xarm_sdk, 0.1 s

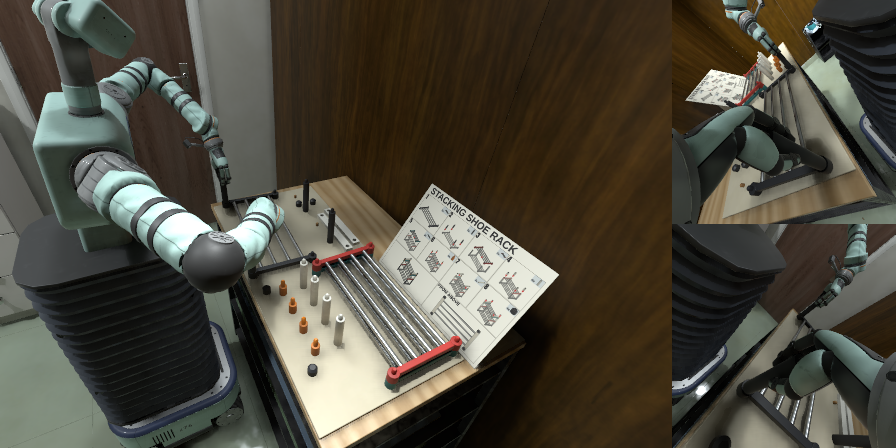R 307 -194 120, -2 3 -100, 0 100 3, 14, tips 11 25 104, 20 51 105, 4 52 104. L 332 195 120, 0 -4 -100, -25 97 -4, 14, tips 12 -25 104, 20 -51 105, 5 -51 105. Base. Camera 120 -947 783, 42 68 -60, 88 -48 7
right.set_servo_cartesian([307.2, -194.0, 120.2, 178.2, -1.4, 179.9])
right.set_gripper_position(144)
right.move_thumb(11.5, 25.3, 103.7)
right.move_index(20.1, 50.7, 105.2)
right.move_middle(4.4, 52.3, 104.1)
left.set_servo_cartesian([331.8, 195.1, 120.5, -177.5, -0.8, -165.5])
left.set_gripper_position(145)
left.move_thumb(12.4, -24.8, 104.0)
left.move_index(19.9, -50.9, 105.4)
left.move_middle(4.6, -51.3, 104.7)
base.move(0.0, 0.0, 0.0)

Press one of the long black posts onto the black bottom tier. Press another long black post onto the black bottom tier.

right.set_servo_cartesian([307.0, -193.8, 119.7, 178.2, -1.6, 180.0])
right.set_gripper_position(8)
right.move_thumb(11.5, 24.3, 103.7)
right.move_index(20.2, 51.7, 105.2)
right.move_middle(4.4, 53.3, 104.1)
left.set_servo_cartesian([333.3, 196.5, 118.9, -177.7, -0.9, -165.6])
left.set_gripper_position(7)
left.move_thumb(12.4, -23.8, 104.1)
left.move_index(19.9, -51.9, 105.4)
left.move_middle(4.6, -52.3, 104.7)
base.move(-0.1, 0.2, 0.0)
